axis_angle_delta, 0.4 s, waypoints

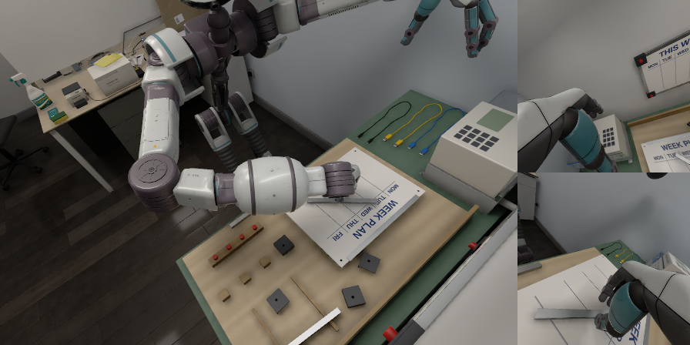R 675 14 96, 1 1 -100, -34 94 1, 25, tips 22 35 153, 30 80 154, 6 81 155. L 720 244 520, 0 0 -100, -97 -26 0, 119, tips 22 14 152, 30 -130 154, 6 -130 154. Base. Camera 1022 -424 891, -59 27 -76, 59 79 -18

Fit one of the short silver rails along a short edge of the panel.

right position: -0.4 -0.4 -0.5; rotation: -0.03 0.01 1.00 24.9; gripper: 2.5; thumb: -0.1 0.0 0.0; index: -0.1 0.0 0.0; middle: 0.0 0.0 -0.1
left position: 0.0 0.0 0.0
base: 0.0 0.0 0.0
